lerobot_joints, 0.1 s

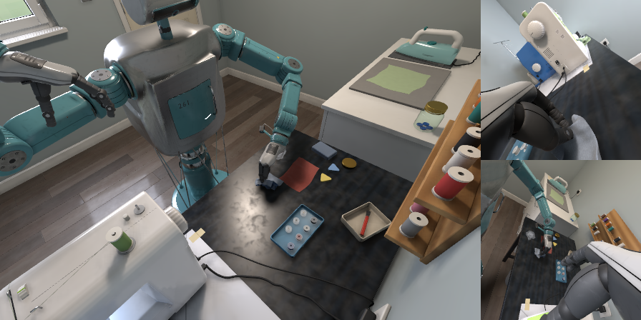R joints 86 75 -10 109 127 -115 -6, 309 -360 452, 0 0 -100, 50 87 0, 96, tips 15 -12 123, 21 106 124, 4 106 125. L joints 70 35 -84 96 86 -27 -24, 494 4 49, 6 -32 -95, -30 90 -32, 0, tips 15 -40 124, 17 -54 125, 6 -45 63. Torso joints 241. Camera 841 -398 693, -53 46 -71, 72 69 -9
{"right_j1.pos": 86.0, "right_j2.pos": 75.2, "right_j3.pos": -10.5, "right_j4.pos": 108.8, "right_j5.pos": 126.8, "right_j6.pos": -115.1, "right_j7.pos": -5.9, "right_grip.pos": 100, "right_thumb_x.pos": 15.0, "right_thumb_y.pos": -12.1, "right_thumb_z.pos": 123.1, "right_index_x.pos": 21.2, "right_index_y.pos": 105.7, "right_index_z.pos": 124.2, "right_middle_x.pos": 4.1, "right_middle_y.pos": 106.4, "right_middle_z.pos": 125.3, "left_j1.pos": 69.6, "left_j2.pos": 35.4, "left_j3.pos": -84.1, "left_j4.pos": 96.0, "left_j5.pos": 86.1, "left_j6.pos": -27.1, "left_j7.pos": -24.3, "left_grip.pos": 0, "left_thumb_x.pos": 15.3, "left_thumb_y.pos": -39.8, "left_thumb_z.pos": 123.7, "left_index_x.pos": 17.0, "left_index_y.pos": -53.7, "left_index_z.pos": 124.9, "left_middle_x.pos": 6.5, "left_middle_y.pos": -44.9, "left_middle_z.pos": 62.9, "t1.pos": 241.5}

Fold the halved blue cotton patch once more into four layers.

{"right_j1.pos": 86.1, "right_j2.pos": 75.1, "right_j3.pos": -10.5, "right_j4.pos": 108.8, "right_j5.pos": 126.8, "right_j6.pos": -115.2, "right_j7.pos": -5.9, "right_grip.pos": 100, "right_thumb_x.pos": 15.0, "right_thumb_y.pos": -12.0, "right_thumb_z.pos": 123.1, "right_index_x.pos": 21.2, "right_index_y.pos": 105.6, "right_index_z.pos": 124.3, "right_middle_x.pos": 4.0, "right_middle_y.pos": 106.3, "right_middle_z.pos": 125.3, "left_j1.pos": 70.0, "left_j2.pos": 35.5, "left_j3.pos": -84.6, "left_j4.pos": 95.9, "left_j5.pos": 86.9, "left_j6.pos": -26.8, "left_j7.pos": -24.7, "left_grip.pos": 0, "left_thumb_x.pos": 15.6, "left_thumb_y.pos": -46.7, "left_thumb_z.pos": 121.5, "left_index_x.pos": 17.8, "left_index_y.pos": -48.1, "left_index_z.pos": 122.5, "left_middle_x.pos": 6.4, "left_middle_y.pos": -44.6, "left_middle_z.pos": 63.5, "t1.pos": 241.3}
